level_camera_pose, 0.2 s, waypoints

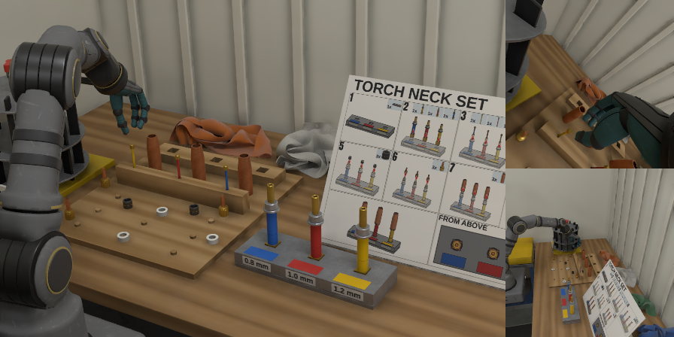R -270 647 1511, 1 100 0, 51 0 86, 19, tips 13 24 105, 18 55 105, 4 56 105. Base. Camera 792, -2 45 89, 100 5 0
R432662628501600500551500586019t500500500i500500500m500500500 B500500500

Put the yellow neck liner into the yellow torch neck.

R431662629501600500551500586019i500500501
